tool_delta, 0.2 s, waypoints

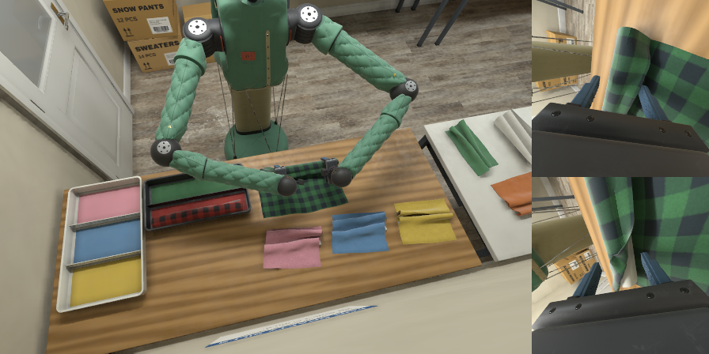R 65 1212 589, -13 77 63, 16 64 -75, 70. L 297 1213 633, -14 76 63, 16 65 -74, 70. Base. Camera 1272, 1 90 43, 100 -1 0

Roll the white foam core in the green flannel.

R500500500498500500500 L500500499499500500500 B500500500
